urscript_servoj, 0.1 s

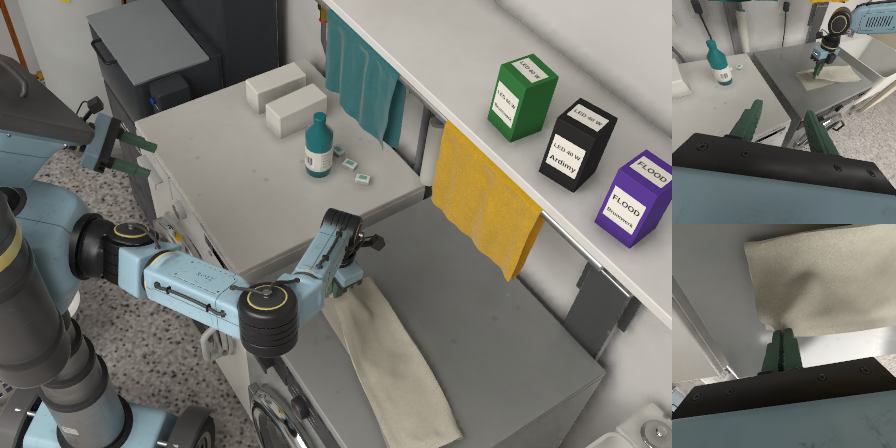R joints 62 119 -79 112 98 -73 37, 185 -595 90, 0 1 -100, -70 -71 -1, 3. L joints 72 6 -60 129 -125 70 31, 270 -170 298, 17 -88 -45, -99 -15 -7, 58. Torso joints 265. Camera -727 -746 1422, 63 11 -77, 21 -98 3
servoj([1.0898, 2.0854, -1.3722, 1.9598, 1.7179, -1.2746, 0.6532]) # right
rq_move(247) # right
servoj([1.2645, 0.1008, -1.0536, 2.2494, -2.1754, 1.2245, 0.5391]) # left
rq_move(120) # left
set_torso([0.265])

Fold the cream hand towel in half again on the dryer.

servoj([1.0859, 2.0464, -1.3013, 1.8752, 1.7415, -1.3465, 0.6178]) # right
rq_move(253) # right
